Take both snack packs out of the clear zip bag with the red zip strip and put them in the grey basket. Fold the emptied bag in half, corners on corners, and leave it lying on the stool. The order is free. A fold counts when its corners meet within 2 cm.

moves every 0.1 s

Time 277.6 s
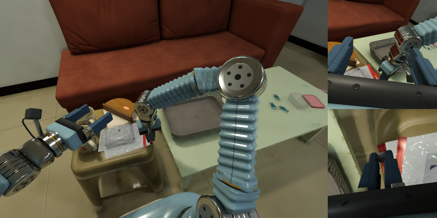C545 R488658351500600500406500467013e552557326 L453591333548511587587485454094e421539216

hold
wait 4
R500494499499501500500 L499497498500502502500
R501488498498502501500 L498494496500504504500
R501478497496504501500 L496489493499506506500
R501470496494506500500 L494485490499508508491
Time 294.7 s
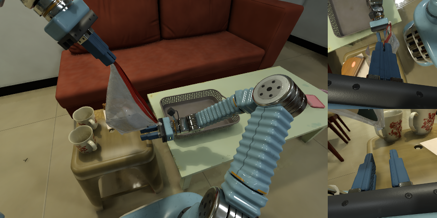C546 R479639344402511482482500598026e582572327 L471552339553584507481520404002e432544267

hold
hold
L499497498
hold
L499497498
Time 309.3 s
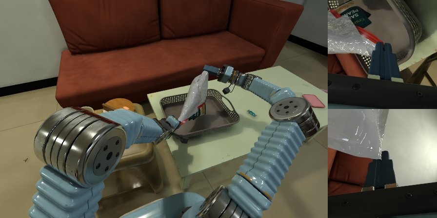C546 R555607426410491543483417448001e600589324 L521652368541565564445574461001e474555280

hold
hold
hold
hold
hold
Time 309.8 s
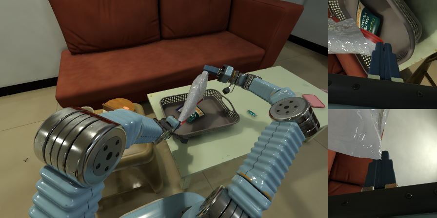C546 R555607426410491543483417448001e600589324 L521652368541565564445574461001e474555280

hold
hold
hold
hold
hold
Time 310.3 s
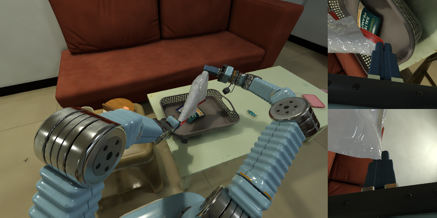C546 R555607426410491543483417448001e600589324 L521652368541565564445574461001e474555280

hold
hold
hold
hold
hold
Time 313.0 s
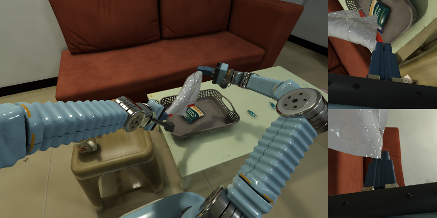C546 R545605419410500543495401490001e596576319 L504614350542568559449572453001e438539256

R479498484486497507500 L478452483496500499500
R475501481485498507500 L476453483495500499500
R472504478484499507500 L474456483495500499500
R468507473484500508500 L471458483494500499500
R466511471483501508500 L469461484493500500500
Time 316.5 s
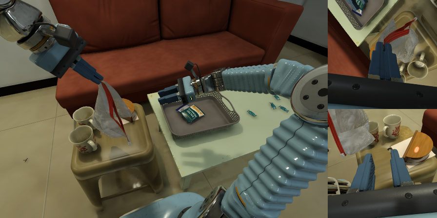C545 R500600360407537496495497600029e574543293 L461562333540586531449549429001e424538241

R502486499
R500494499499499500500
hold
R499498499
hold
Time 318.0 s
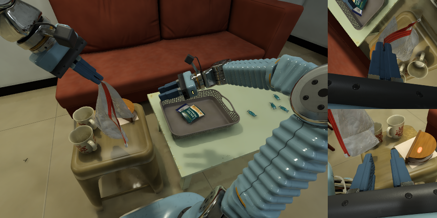C545 R500597360408538494493500600029e573543293 L461562333540586531449549429001e424538241

hold
hold
hold
hold
hold
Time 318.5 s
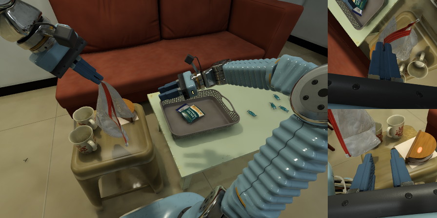C545 R500597360408538494493500600029e573543293 L461562333540586531449549429001e424538241

hold
hold
hold
hold
hold
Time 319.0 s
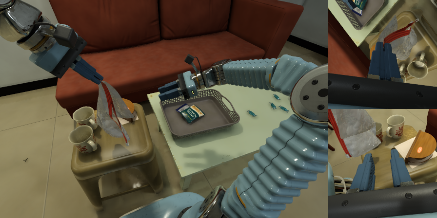C545 R500597360408538494493500600029e573543293 L461562333540586531449549429001e424538241

hold
hold
hold
hold
hold
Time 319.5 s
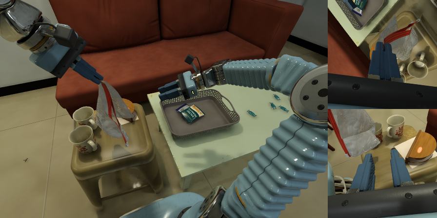C545 R500597360408538494493500600029e573543293 L461562333540586531449549429001e424538241

hold
hold
hold
R495499491499501503504
R490500482498502506503
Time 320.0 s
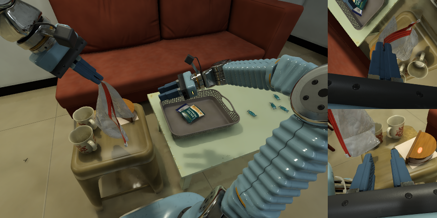C545 R499597359407536494493501600033e573543292 L461562333540587531449549429001e424538241

R483502471496503510500
R478503464495504513500
R476503460494504514500
R476503461494504514500
R475503469496503511503
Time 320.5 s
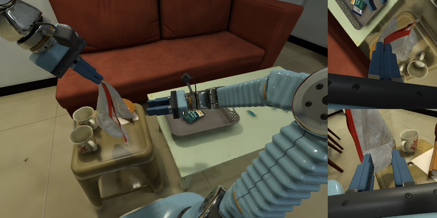C545 R489599342401515498499509600032e567539285 L461562333540587531449549429001e424538241

R475502479497502507495
R476502488
R478502494
R481501497
R486500499
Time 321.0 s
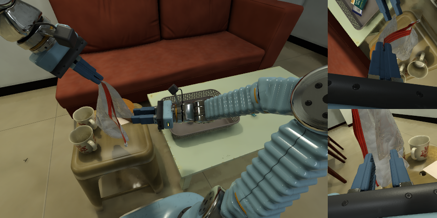C545 R477601336400509499500512599027e569540289 L461562333540586531449549429001e424538241

R493499499
R498499500500500500503
hold
R500499499500500500472
hold
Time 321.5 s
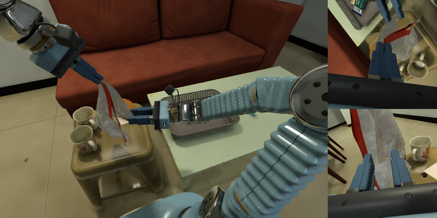C545 R475601336400509499500512599025e569541290 L461562333540586531449549429001e424538241

hold
hold
hold
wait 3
R501499500
hold
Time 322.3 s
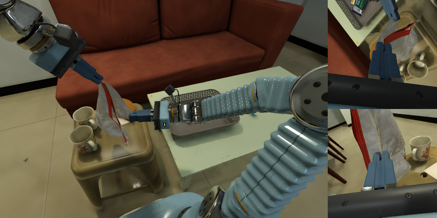C545 R475601336400509499500512599002e569541290 L461562333540586531449549429001e424538241

hold
hold
R501498500501500499500 L499499499500502501500
R501498500502500498500 L498500498501505503500
R502497500503499496500 L497502498502510505500
R504497500504498494500 L496503497503514507500
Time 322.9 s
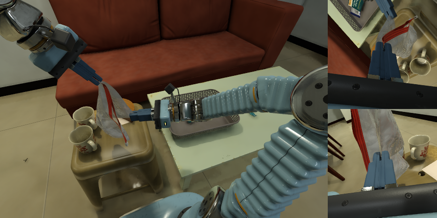C545 R476601336401513499500509600002e568540288 L460563333538588528440547435001e424538242

R505496501505498493500 L495503497503517508500
R504496501506498492500 L495503496504518509500
R504496501506497492500 L495503497504518509500
R504496501505497492500 L495503497504518509500
R505496501505497492500e489496489 L495504497504518509500
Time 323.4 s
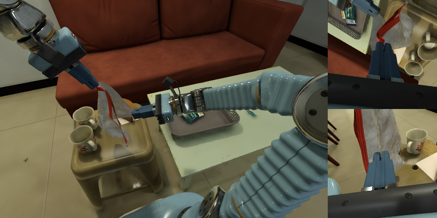C545 R478599337404527496496500600002e564537282 L458565332533592523417539461001e424539244

R505496501505498492500 L495504497504518509500
R505496501505498493500 L494504497503518508500
R504496501505497493500 L494503497504518508500
R504496501506497492500 L495504496504518509500
R504495501506497492500 L495504496504518509500
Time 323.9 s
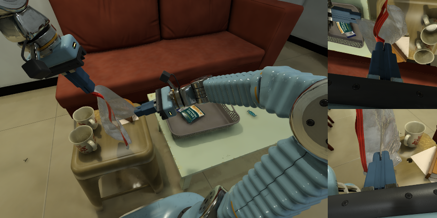C545 R481598338409540495491491599002e559535276 L455568330525595520404527493001e424539245

R505494501505498492500 L495504496504518509500
R505494501505498492500 L495505496504518509500
R505494500505498493500 L495505495504518509500
R504494500506497493500 L495505496504518509500
R504494500505497492500 L495505496504518508500
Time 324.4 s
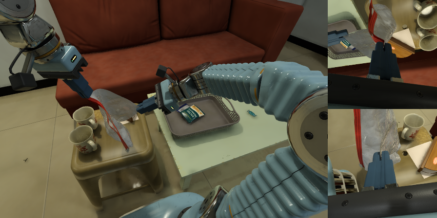C545 R483596339415552496485484597002e555534271 L452571329517597520404511526001e424539244

R504494501505497492500 L495506495504518508500
R505493501505498492500 L495506495504518509500
R505493501506498492500 L495506495504518509500
R504492500506497492500 L496507494504517509500
R504492500505497493500 L496507494504517509500
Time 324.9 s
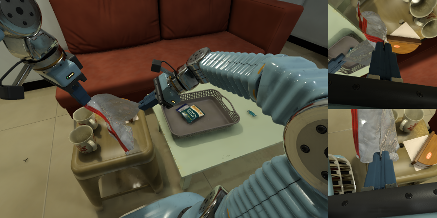C545 R485593340423564497478477595002e552534267 L450575326508597523416495555001e424538239

R504491500505498493500 L496506494504518509500
R504492500505498492500 L495507495503518508500
R504492500505497492500 L495507494504518508500
R504492501505497492500e490500495 L496507494504518509500
R504491501505497492500 L496506494504518509500
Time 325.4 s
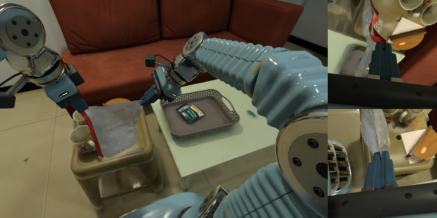C545 R487589340433574500470473591002e548534264 L448579324501596527440479577001e424538233

R504491501505498492500 L496507494504518509500
R504492500505498493500 L496506495504516508500
R504493500505498494500 L497505495503514507500
R504495500503498496500 L497503497502510505500
R503496501502499498500 L498501497501506503500
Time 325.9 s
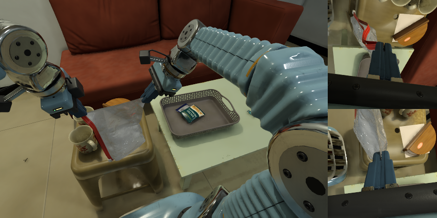C545 R489586341441580504464469588002e544534261 L447582322498595533463469588001e424537228

R502498501501500499500 L498500498
hold
hold
hold
hold
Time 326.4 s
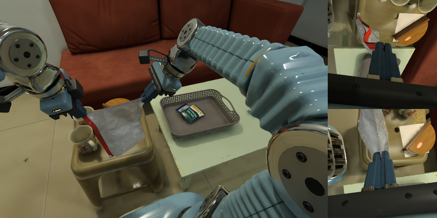C545 R489586341441581504464469588002e544534261 L446583322498594533465469588001e425537227

hold
hold
hold
hold
hold
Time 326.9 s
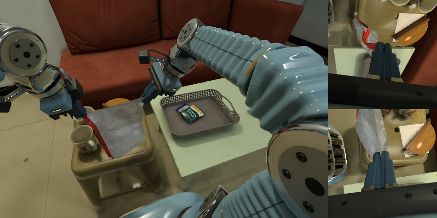C545 R489586341441581504464469588002e544534261 L446583322498594533465469588001e425537227

hold
hold
hold
R503498500e510500503
Re521500506
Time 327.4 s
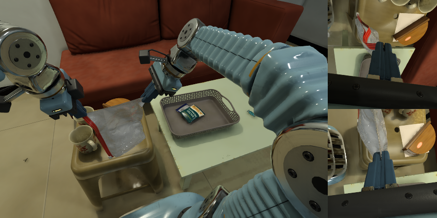C545 R489586341441581504464469588002e546534261 L447583322498594533465469588001e425537227

Re526501509
Re526502510
Re524503510
Re521503510
Re518503509
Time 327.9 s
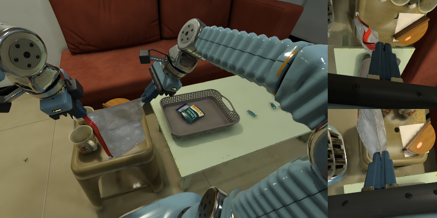C545 R489586341441581504464469588002e558535266 L446583322498594533465469588001e424537227

R502500501e516503508 L498499499
R501504501e512502508 L498504500
R501511502e507501509 L498510502
R500521504499500499500 L499520504498499500500
R499530506498500499500 L499529507
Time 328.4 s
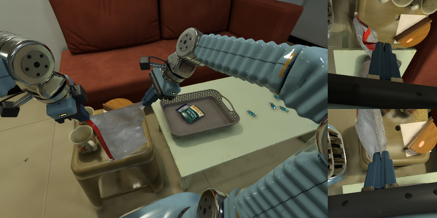C545 R488593342442581503463470588002e563536271 L446589324498595531465470589001e424537228

R497534511497500499500 L497534512498499499500
R495533516498500499500 L495533517498499499500
R492529523498500499500 L493529523497500499500
R490526527498501499500 L491525528497500499500e490508536
R489523530497501499500 L489522531497500499500
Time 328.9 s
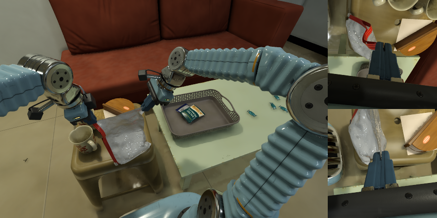C545 R485608353443582499463475590002e566540290 L443605335500596527464475590001e421539241

R489520529498500499500 L488520530498499499500
R489518530498500499500 L488518530498500499500
R488518530498500499500 L488518530498500499500
R488518530498500499500 L488517531498500499500
R488517529498500499500 L489517530498500499500
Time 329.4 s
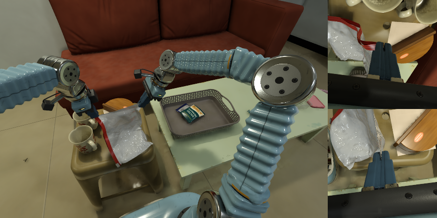C546 R479619368445583495462480591002e565550312 L437615350502598522464480591001e417546258

R489516529498501499500 L489516529498500499500
R489515529498501499500 L488516529498500499500
R489514527498500499500 L488514528498500500500
R490514526 L489513527499500500500
R491512524499500500500e488522524 L491511523499500499500
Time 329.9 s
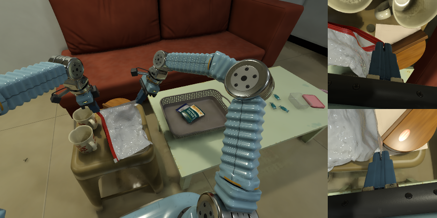C546 R473627383446584492462485591002e558560328 L431623365503598518463484592001e416555275

R492509520499500500500e489520521 L492509519499500499500
R494506514 L494507514
R496503509 L496504509
R498500504500500500500 L498500504
L499499501500500500500
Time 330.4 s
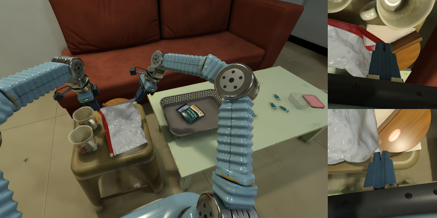C546 R471630388446584491462486591002e554567334 L429626371504598517463485592001e416560281

hold
hold
L500498499
hold
hold
L501498500
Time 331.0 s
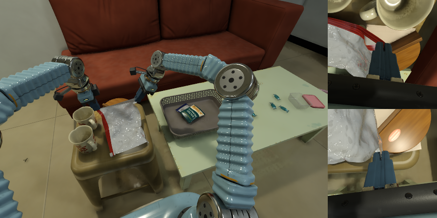C546 R471630388446584491462486591002e554567334 L429626371504598517463486592001e416560281

hold
hold
L500498499
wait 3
R501499496502499499500 L501499496501500501500
R503499492505497498500 L503500492503500501500
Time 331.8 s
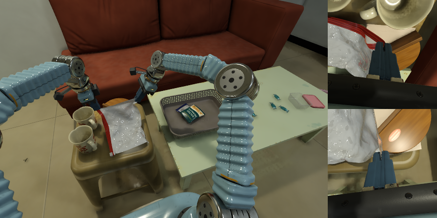C546 R471630388447584491462485591002e554566334 L429626370504598517463485592001e416560281

R506499487509495497500 L506500485505500503500
R508500482512493495500 L508501480507499504500
R509501478514491494500 L511502476508499505500
R509502476515490494500 L511503474509500505500
R510504475515491495500 L513505473508500504500
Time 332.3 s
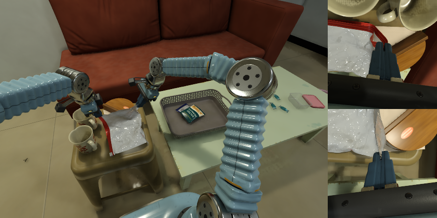C546 R475631379454589503449471581002e558557324 L434628361496596529464471589001e417550268

R510506474515491495500 L513507472508500504500
R510507474514491495500 L513509472507500504500
R510508475513492495500 L513510472507500504500
R510510475511493495500 L512513473507500504500
R510512476510494496500 L512514474506500503500
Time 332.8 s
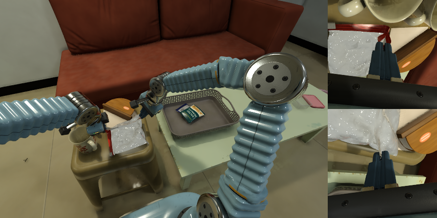C545 R480636366460590519435458563002e560548311 L440634347490590542466457584001e421543256

R508512479508495497500 L511515477504500502500
R507513481505496498500 L510516480503500502500
R506514483504498498500 L509518482
R506514484504498498500 L509518483502500501500
R506513485503498499500 L507517484502500501500
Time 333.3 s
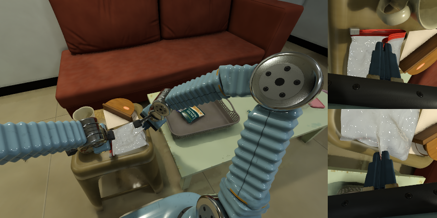C545 R483644357462589526430454554002e560544306 L445643337487587547467452581001e424541254

R505511487503498499500 L506514487
R503508490 L504510490501500501500
R502504494501499499500 L503506494
L502502497
hold
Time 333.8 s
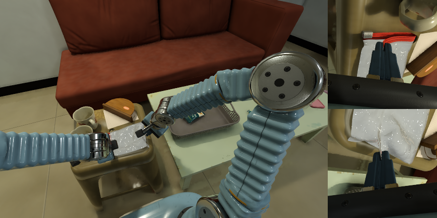C545 R485648353462589527428454552002e559543304 L447648333486586548468450580001e426541256

R500499499
hold
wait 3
R501499497 L500500499
R501500493 L500501498
R502501489 L500502496
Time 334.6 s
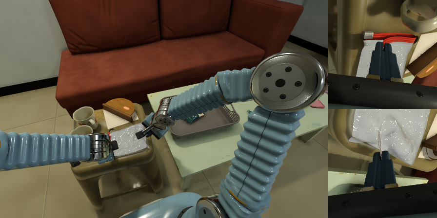C545 R485648351463589527428454552002e559543304 L447649333486586548468450580001e426541256

R503502487 L500503495
R504504485 L500504495
R504505486 L500504496
R502506490 L500505497
R501508493e497502504 L500505497
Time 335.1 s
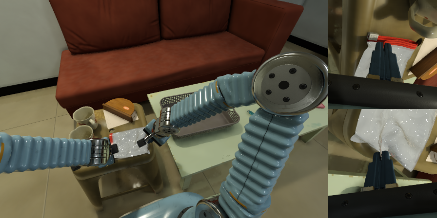C545 R487651345463589527428454552002e558542301 L447652331486586548468450580001e426542257

R500509497e496503507 L500506498
R500509498e494502507 L501505499
R500507499e494501506 L501504499
R501505499e496501504 L500502499
Re498501503
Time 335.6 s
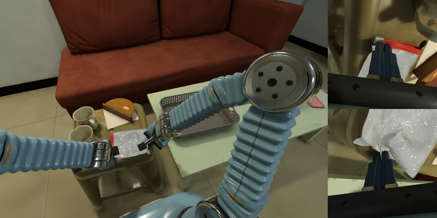C545 R487656345463589527428454552002e556543304 L447654330486586548468450580001e427542259

R500500499
L500499499
hold
hold
R499496503500499502500
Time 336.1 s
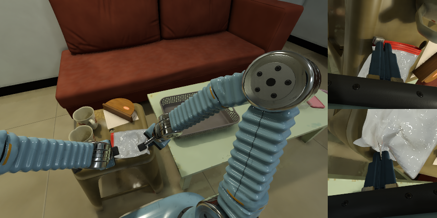C545 R487656345462589527428454552002e555543304 L447654330486586548468450580001e427542259

R498494508500498504500
R496494513500496506500
R495495517499495507500
R495496520499495508500
R496497520499495508500
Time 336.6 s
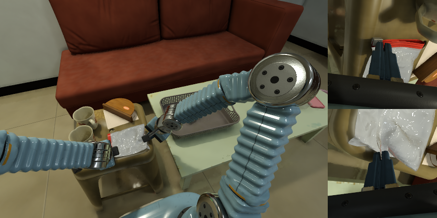C545 R485654353451584522430447548002e562547310 L447654330486586548468450580001e426542259

R497497516499495507500 L500498500
R498497512500497505500 L500497500500500500514
R499498507500498503500 L500497500500500500511
R499498502
hold
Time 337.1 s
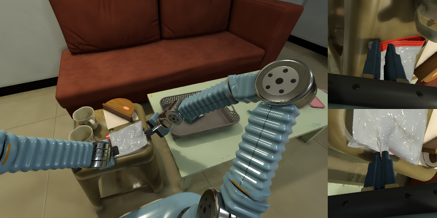C545 R484653357445581519432443545002e570554316 L447654330486586548468450581012e426542259

L500498499
L500495497
L501491496
L503486495
L505484495500502500500
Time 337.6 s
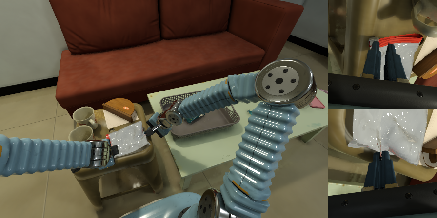C545 R484654357445581519431443545002e570554316 L448650329486586548468450581012e426541256

L506486497501508500500
L507490500501515501500
L508493501500519501500
L508494502500520500500
L509494503500520500500
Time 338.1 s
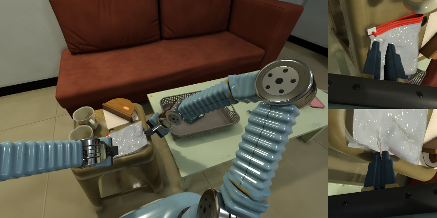C545 R484654357445581519431443545002e570554316 L452646329499586551493449586012e424540250

L509494503500520501500
L509495503500520501500
L509495502501520500500
L509495502501520500500
L509495503501520500503
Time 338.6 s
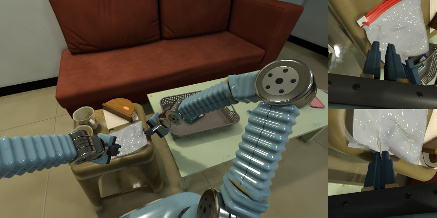C545 R484654357445581519431443545002e570554316 L457644331516586549523449583012e420541248

L509497503500520501500
L510498503500520501494
L511500504500521501500
L512501505501521500500
L512502505501520500500
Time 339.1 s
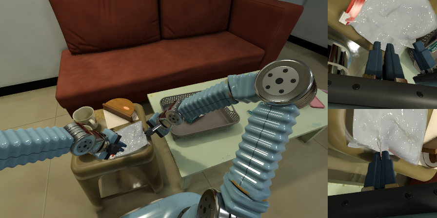C545 R484654357445581519431443545002e570554316 L462645333531586540551449569009e411547253

L512502505500520501500
L511503505500520501500
L511504504500520500491
L511503504501519500500
L510503504501518500500
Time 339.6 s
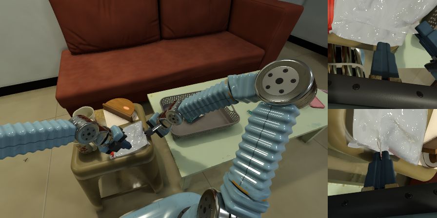C545 R484654357445581519431443545002e570554316 L468647336542587528573450547000e401557263

L508502503500514500500
L505501502500509500500
hold
hold
L500498499500500500500
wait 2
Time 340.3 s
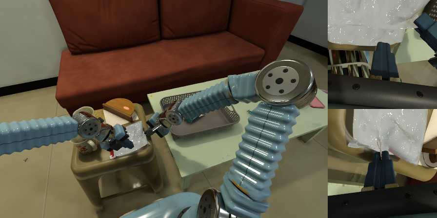C545 R484654357445581519431443545002e570554316 L470647336544587523577450539000e398562267

L501500499500501500500
L502502499
L503504499500501500500
L504504498500501500500
L504503498500502500500
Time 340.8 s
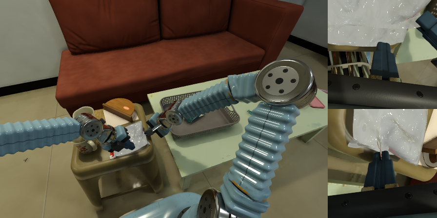C545 R484654357445581519431443545002e570554316 L471649336545587522578450538000e398563268

L503503498
L503504498501502500500
L503504498
L503504498500501500500
L503504499500501500500
